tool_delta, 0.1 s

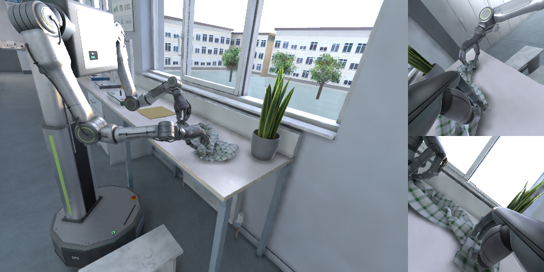R 11 475 944, 39 86 33, 65 -51 56, 26, tips 18 35 147, 25 79 148, 5 79 149, -15 82 144, -32 85 130. L -119 437 1176, 0 100 -1, -57 1 82, 0, tips 18 -46 148, 26 -62 150, 2 -59 149, -15 -57 145, -33 -60 130. Camera 1380, 4 41 91, 100 -9 0

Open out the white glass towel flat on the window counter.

R501492512498500500505t499495502i500502501m500502501r500501500l500500500 L500500500t505457478i495526488m503511494r500499500l500500500
